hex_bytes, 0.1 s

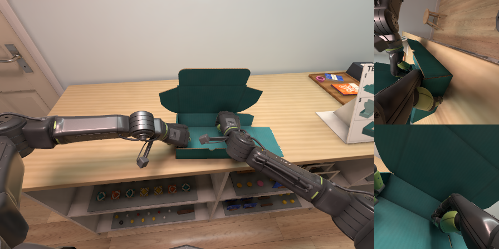R 128 492 470, -8 85 52, 7 -51 86, 0, tips 15 47 122, 20 52 126, 5 49 124, -13 51 122, -27 53 109. L -38 512 403, -7 82 57, -98 -16 10, 8, tips 14 -36 125, 20 -58 124, 4 -60 125, -13 -57 121, -28 -60 109. Base. Head 12 46. Camera 1382, 0 72 70, 100 0 0

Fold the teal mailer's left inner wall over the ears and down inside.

7FD802805800800800FFF8008008008008008008008008008008008008008008007E78097D97F783B808FFF800800800800800800800800800800800800800800800800800800800800
